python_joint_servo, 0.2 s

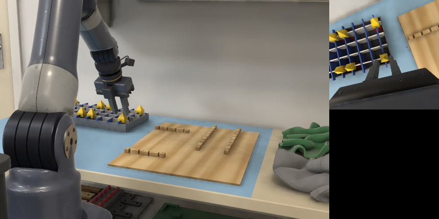R joints -12 31 89 -11 36 24, 582 82 869, 42 -3 -91, -7 -100 0, 31. Torso joints 382. Base. Camera -534 -448 1171, 92 31 -23, 33 -94 2
arm.servo_j([-0.204, 0.534, 1.559, -0.197, 0.635, 0.412])
arm.gripper.move(0.031)
torso.move(0.382)
base.move(0.000, 0.000, 0.000)

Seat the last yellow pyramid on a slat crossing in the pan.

arm.servo_j([-0.208, 0.486, 1.571, -0.190, 0.673, 0.406])
